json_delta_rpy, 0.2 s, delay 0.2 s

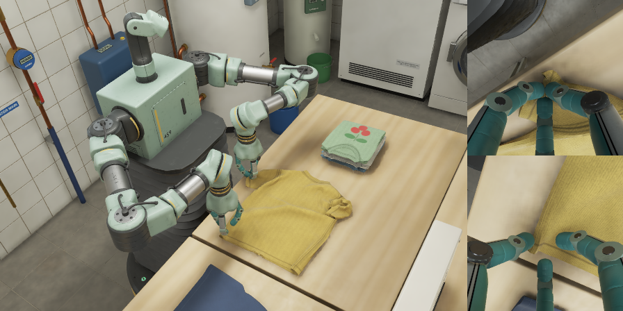R 394 -159 841, 0 0 -100, 100 -1 0, 27, tips 0 -22 147, 19 11 147, -19 11 147. L 325 82 821, 0 0 -100, 8 100 0, 3, tips 0 9 147, 7 -5 148, -9 -6 147. Base. Camera 1004 -841 1900, -47 59 -65, 82 56 -9

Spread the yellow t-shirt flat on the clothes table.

{"right": {"position": {"x": -0.1, "y": 0.6, "z": -7.7}, "grip": 0.20}, "left": {"grip": 0.00}}
